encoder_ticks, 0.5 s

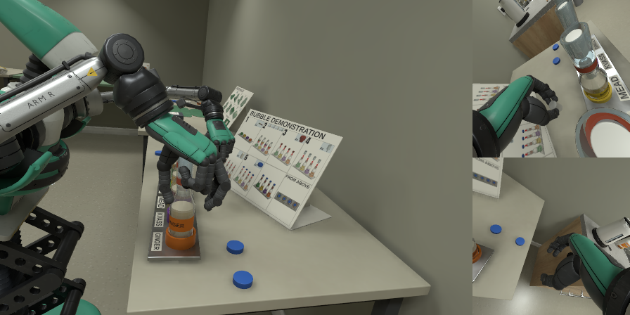R joints 122 96 -71 123 85 -91 37, 441 -399 1019, 0 0 -100, 98 -21 0, 47, tips 15 15 124, 24 78 125, 6 78 125, -10 40 66, -21 39 59. L joints 118 39 -91 92 114 -62 -25, 561 32 924, 0 0 -100, -26 97 0, 13, tips 15 -32 125, 24 -60 126, 6 -61 125, -10 -41 58, -22 -41 53. Torso joints 130. Base. Camera 385 -835 1231, 26 92 -30, 96 -24 12
3441,3144,1244,3447,3014,1011,2464,47,15,15,124,24,78,125,6,78,125,-10,40,66,-21,39,59,3387,2490,1015,3092,3342,1345,1768,13,15,-32,125,24,-60,126,6,-61,125,-10,-41,58,-22,-41,53,130,0,0,2048

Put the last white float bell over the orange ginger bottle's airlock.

3442,3144,1246,3447,3016,1010,2464,48,15,15,124,24,79,125,6,79,125,-10,40,66,-21,39,59,3509,2308,1009,3041,3294,1351,2057,0,17,-41,123,23,-55,125,6,-58,124,-10,-42,57,-21,-41,53,129,0,0,2048
